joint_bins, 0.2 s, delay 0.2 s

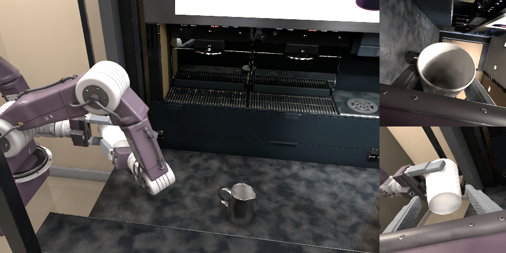R joints 91 56 108 47 88 29, 247 -379 237, 73 64 -22, 58 -76 -29, 90. L joints -52 63 105 147 74 91, 303 -356 235, 10 -99 -9, -9 -10 99, 74. Torso joints 810. Camera -542 -725 857, 82 14 -56, 16 -99 -1

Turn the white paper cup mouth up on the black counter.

123 122 107 111 119 124 255 124 138 99 111 95 86 165 128
